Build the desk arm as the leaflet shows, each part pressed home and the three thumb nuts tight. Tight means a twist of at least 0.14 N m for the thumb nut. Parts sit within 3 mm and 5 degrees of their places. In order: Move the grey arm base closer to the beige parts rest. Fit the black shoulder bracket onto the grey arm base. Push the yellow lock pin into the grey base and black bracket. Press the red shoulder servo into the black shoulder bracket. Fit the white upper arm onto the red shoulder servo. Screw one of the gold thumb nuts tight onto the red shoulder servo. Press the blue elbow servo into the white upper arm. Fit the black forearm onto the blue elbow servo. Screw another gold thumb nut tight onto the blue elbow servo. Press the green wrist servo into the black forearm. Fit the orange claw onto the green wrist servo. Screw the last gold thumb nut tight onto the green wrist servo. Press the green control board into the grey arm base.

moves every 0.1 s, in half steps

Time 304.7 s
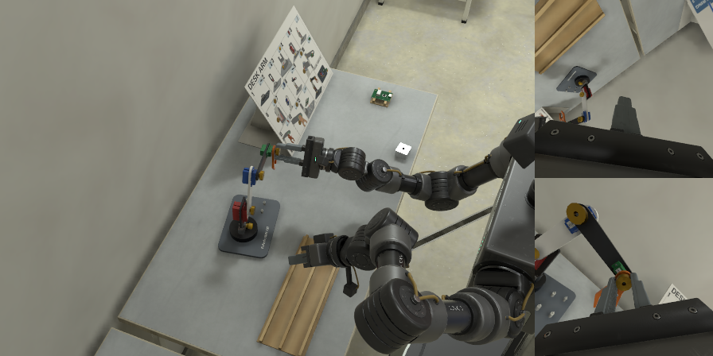C551 R494859565402497522514416553024e616897553 L503827454428564526432441457000e545756383

R500500503392498523500
R500500503391498524500e489504423
R502500501418500517500
R500500500464500508500
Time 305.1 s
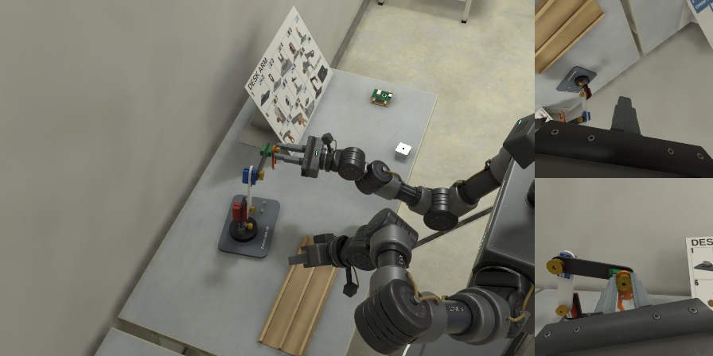C551 R494859566403497522522488597024e614898538 L503827454428564526432441457000e545756383

R500500500492500501500
hold
hold
R500500500500502500510
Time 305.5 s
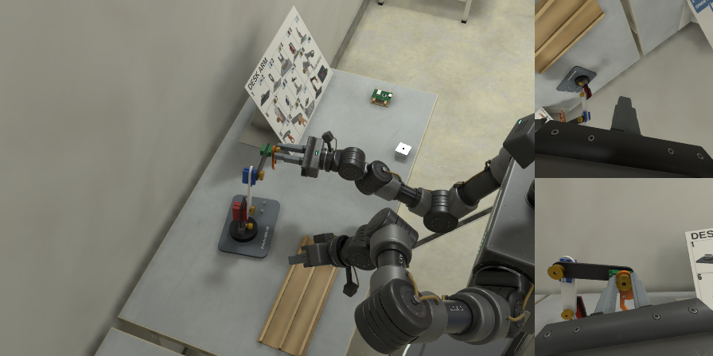C551 R494859566403497522522492597024e614898537 L503827454428564526432441457000e545756383

hold
hold
hold
R500498500503500500500
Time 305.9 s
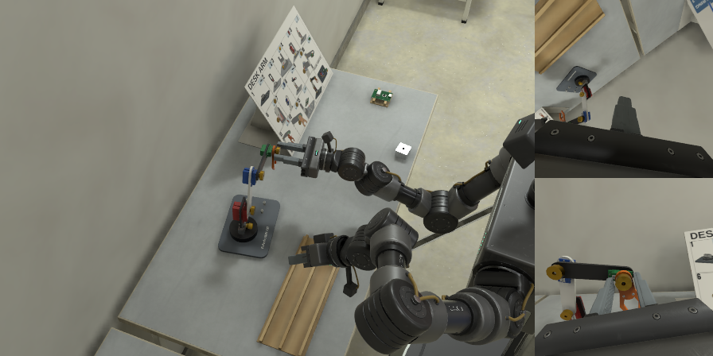C551 R494859566403497523523492597034e614898537 L503827454428564526432441457000e545756383

R501498498538500493500e506500532
R501498498580502482500
R502500501601504477500e510496571
R502500501607504476500
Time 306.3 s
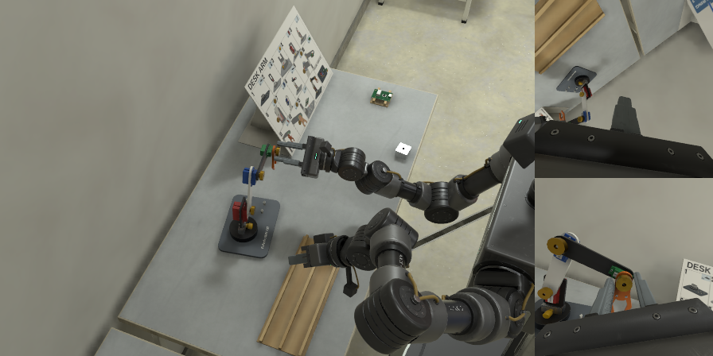C551 R494859565403497523521452585034e615898547 L503827454428564526432441457000e545756383

R500500500608504477500
R498498499609502476500e502482576
R500500500608502475500
R502500501607504476500e499472569
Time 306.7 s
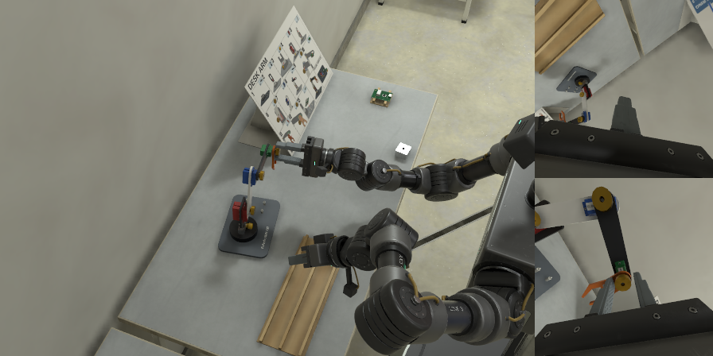C551 R494859565403497523506401510034e616894563 L503827454428564526432441457000e545756383

R500500500607502476500
R500500500609502476500
R500500500608502477500e492462559
R500498500608504477500
